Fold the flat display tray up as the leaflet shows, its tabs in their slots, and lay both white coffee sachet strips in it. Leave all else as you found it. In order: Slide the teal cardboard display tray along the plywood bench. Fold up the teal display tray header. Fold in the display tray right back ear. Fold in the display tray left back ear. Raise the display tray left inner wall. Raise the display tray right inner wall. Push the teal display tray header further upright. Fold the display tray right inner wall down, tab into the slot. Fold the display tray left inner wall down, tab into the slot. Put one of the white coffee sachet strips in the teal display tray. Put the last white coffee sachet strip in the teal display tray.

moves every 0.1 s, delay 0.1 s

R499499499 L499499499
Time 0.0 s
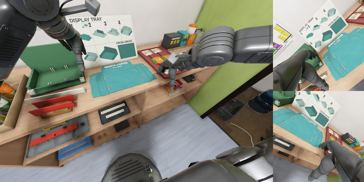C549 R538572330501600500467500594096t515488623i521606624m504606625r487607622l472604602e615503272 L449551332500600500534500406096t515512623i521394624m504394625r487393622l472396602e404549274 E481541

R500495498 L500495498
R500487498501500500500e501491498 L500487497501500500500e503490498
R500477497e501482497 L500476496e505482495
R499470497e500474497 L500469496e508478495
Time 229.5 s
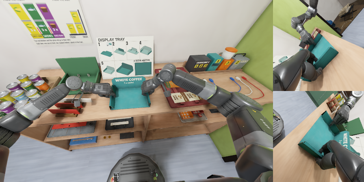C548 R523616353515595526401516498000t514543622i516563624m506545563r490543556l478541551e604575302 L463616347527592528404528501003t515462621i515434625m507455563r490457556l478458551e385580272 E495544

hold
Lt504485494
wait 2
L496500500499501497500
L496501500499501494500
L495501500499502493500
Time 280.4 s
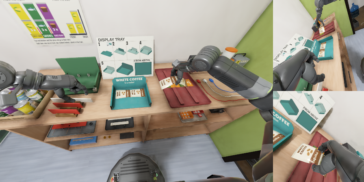C548 R559589357501600500489500599043t515517625i521576626m504575625r487571621l472572609e624562287 L438579319512599509419515443029t515484624i515423625m507456574r490459566l478461560e367553242 E495544

R472498484500501500500l500499500e491499512
R473499486
R473499488t500502499i500499500r500499500
R472500490
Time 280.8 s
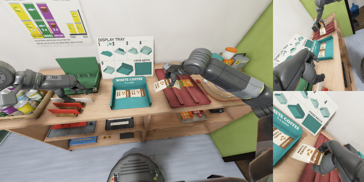C548 R548589352501600500491500600042t515518625i521575626m504574625r487570622l472571609e620562292 L438579319512599509419515443029t515484624i515423625m507456574r490459566l478461560e367553242 E495544

R471500491501500500500
R470499492r500499500
R469498492
R467498493500501501500
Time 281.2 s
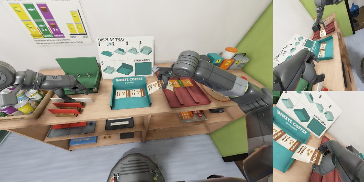C548 R538589350501600501491499600042t515518624i521575626m504574625r487570622l472571609e612564299 L438579319512599509419515443029t515484624i515423625m507456574r490459566l478461560e367553242 E495544

R467499493
R467500493501501500500
R468500493e473499518
R468500493e472498517
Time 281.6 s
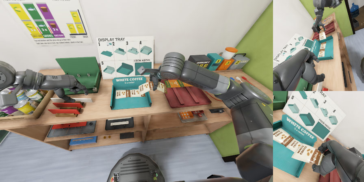C548 R525590347501600502492498600042t515518624i521575626m504574625r487570622l472571609e601565307 L438579319512599509419515443029t515484624i515423625m507456574r490459566l478461560e367553242 E495544

R468499493
R468500493501500500500
R469500493
R471500494501501501500
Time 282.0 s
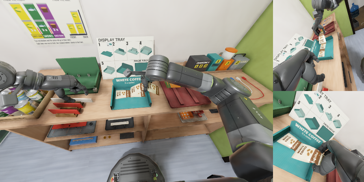C548 R509593340501600503492497600042t515518624i521575626m504574625r487570622l472571609e588568308 L436582314512599509419515443029t515484624i515423625m507456574r490459566l478461560e365556237 E495544

R472499494
R474499494
R475500494501500500500e476493509
R479505494e482488507
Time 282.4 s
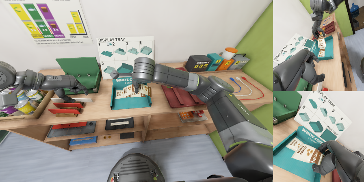C548 R498593338501600504493497600042t515518624i521575626m504574625r487570622l472571609e578567312 L436582314512599509419515443029t515484624i515423625m507456574r490459566l478461560e365556237 E495544

R481510494501500500500e485492505
R485514495e487502502
R488517496501500501500e489507501
R491515497501500501500
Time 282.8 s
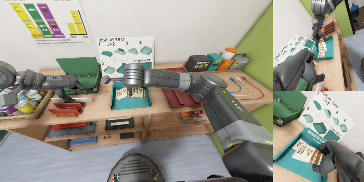C548 R492599337501600505493496600042t515518624i521575626m504574625r487570622l472571609e573567313 L436582314512599509419515443029t515484624i515423625m507456574r490459566l478461560e365556237 E495544

R494511498
R497506498501500500500
hold
hold
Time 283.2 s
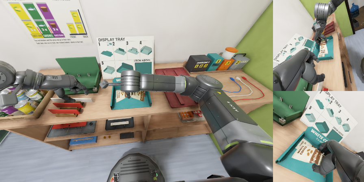C548 R491601336501600505493495600042t515518624i521575626m504574625r487570622l472571609e571568313 L436582314512599509419515443029t515484624i515423625m507456574r490459566l478461560e365556237 E495544

hold
hold
hold
hold
R502499500
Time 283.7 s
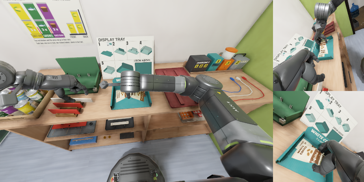C548 R491601336501600505493495600042t515518624i521575626m504574625r487570622l472571609e571568313 L436582314512599509419515443029t515484624i515423625m507456574r490459566l478461560e365556237 E495544

hold
hold
hold
R502504496
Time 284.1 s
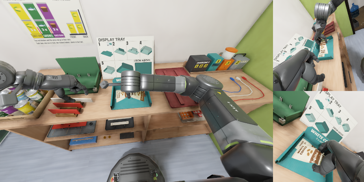C548 R491602336501600505493495600042t515518624i521575626m504574625r487570622l472571609e571568313 L436582314512599509419515443029t515484624i515423625m507456574r490459566l478461560e365556237 E495544

R503509494
R504513492501500500500
R503513494
R503514496501500500500
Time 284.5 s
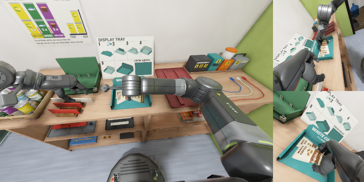C548 R492607334501600506493494600042t515518624i521575626m504574625r487570622l472571609e572571312 L436582314512599509419515443029t515484624i515423625m507456574r490459566l478461560e365556237 E495544

R502514498
R502514498501500501500
R501514499
R501513499501500500500
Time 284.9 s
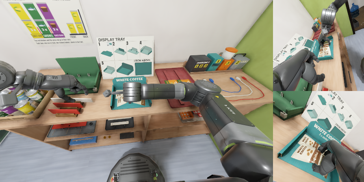C548 R492612334500600507493493600042t515518624i521575626m504574625r487570622l472571609e573574311 L436582314512599509419515443029t515484624i515423625m507456574r490459566l478461560e365556237 E495544

R501513499
R501511499501499500500
R502510500
R502507500
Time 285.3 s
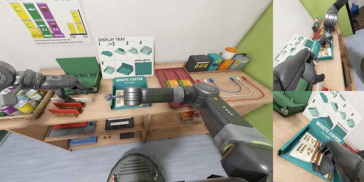C548 R492617334500600508492492599042t516518624i521575626m504574625r487570622l472571609e574577310 L436582314512599509419515443029t515484624i515423625m507456574r490459566l478461560e365556237 E495544

R501505499
R501502499
hold
hold
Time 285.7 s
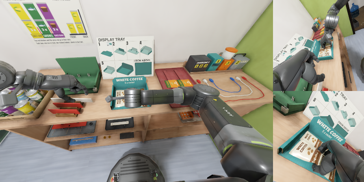C548 R493618334500600508492492599042t516518624i521575626m504574625r487570622l472571609e574578310 L436582314512599509419515443029t515484624i515423625m507456574r490459566l478461560e365556237 E495544

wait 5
R501499499502500500500
R501498499503500501500t499496501i500505501m500506501r500506501l500507501e499497501
R500497499503500501500t499485501i500515501m500516501r500519501l500518500
R500496499503500501500t500479501i500521500m500519501r500525500l498525496
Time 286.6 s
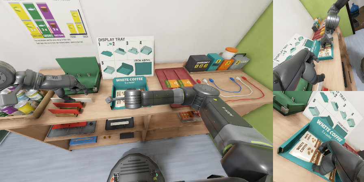C548 R492618334500599511493489599053t515513625i521581627m504581626r487577623l472579610e574577310 L436582314512599509419515443029t515484624i515423625m507456574r490459566l478461560e365556237 E495544

R500497499503500500500t500482499i500517498m500518499r500520499l500519495
Ri500509499r500512499
R501498499502500500500t500497499
R501497499503500500500i500501500l500501500
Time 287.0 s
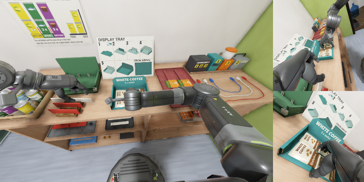C548 R493620334500599514492486599088t515496624i521598626m504598625r487598622l472598605e575580311 L437584313512599509419515443029t515484624i515423625m507456574r490459566l478461560e366559236 E495544

R501497499503500500500l500501500
R500497499503500501500
R501497499
R501498499502500500500
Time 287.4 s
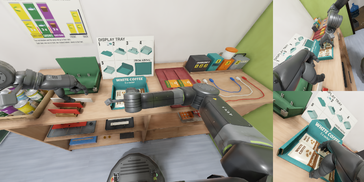C548 R493619334499598518492482598088t515495624i521598625m504599625r487598622l472599605e574580311 L437584313512599509419515443029t515484624i515423625m507456574r490459566l478461560e366559236 E495544

R501498499503500500500
R501497499
hold
hold
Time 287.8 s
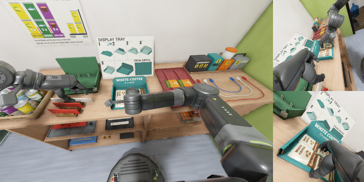C548 R493618334499598521492479598088t515495624i521598625m504599625r487598622l472599605e574580311 L437584313512599509419515443029t515484624i515423625m507456574r490459566l478461560e366559236 E495544

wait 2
R501494499501500500500
R501488498
R502479498
R504474497
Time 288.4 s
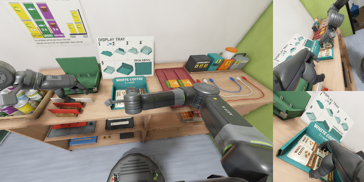C548 R493615333499598521492479597088t515495624i521598625m504599625r487598622l472599605e574578311 L437584313512599509419515443029t515484624i515423625m507456574r490459566l478461560e366559236 E495544

R507470497e503483504
R509470496500499500500e507481503
R512471495500495500500
R516474494499491500500
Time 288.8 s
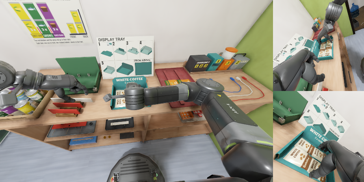C548 R495605332499598521491479597088t515495624i521598625m504599625r487598622l472599605e577572312 L437584313512599509419515443029t515484624i515423625m507456574r490459566l478461560e367558236 E495544

R520476495499489500500
R523477496499488500500
R526479496499488500500
R530481495499488499500
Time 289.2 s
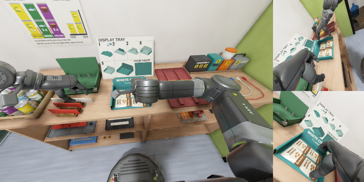C548 R502593331496598520477480595088t515495624i521598625m504599625r487598622l472599605e590565308 L436582314513599509419515443029t515484624i515423625m507456574r490459566l478461560e365556237 E495544

R534482494499489500500
R537482494500489500500
R541483494500488500500e552487464
R545484495499488500500
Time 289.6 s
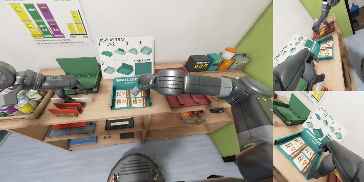C548 R515587329493598519463480591088t515495624i521598625m504599625r487598622l472599605e608561298 L436582314513599509419515443029t515484624i515423625m507456574r490459566l478461560e365556237 E495544

R549486494499488500500
R551489493499489500500
R551492493499489500500
R550494494499490500500
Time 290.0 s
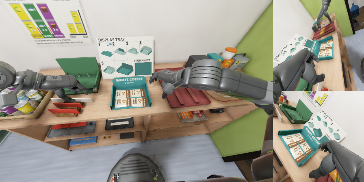C548 R537579331491598516447481583088t515495624i521598625m504599625r487598622l472599605e629554281 L438579319513599509419515443029t515484624i515423625m507456574r490459566l478461560e367553242 E495544

R546496495499491500500
R539497496500493500500
R531499498500494499500
R522499499500496499500
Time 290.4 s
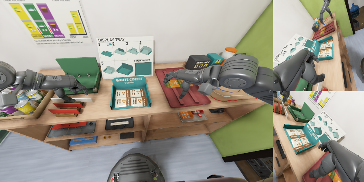C548 R552578330489598515440481577088t515495624i521598625m504599625r487598622l472599605e637551262 L438579319512599509419515443029t515484624i515423625m507456574r490459566l478461560e366553242 E495544

R513500499
hold
hold
hold
